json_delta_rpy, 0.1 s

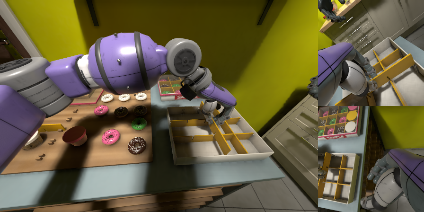R 411 -440 181, -41 68 -61, 81 -3 -59, 39, tips 15 20 124, 21 74 125, 4 74 125, -12 75 122. L 431 -188 69, -1 -10 -99, 6 99 -10, 0, tips 15 -41 123, 23 -55 125, 5 -54 124, -11 -43 55. Base. Camera 222 -6 319, 76 -5 -65, -7 -100 0

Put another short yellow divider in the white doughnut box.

{"left": {"position": {"x": 0.0, "y": 0.1, "z": -0.3}, "rotation": {"roll": 0.0, "pitch": -0.1, "yaw": -0.1}}}
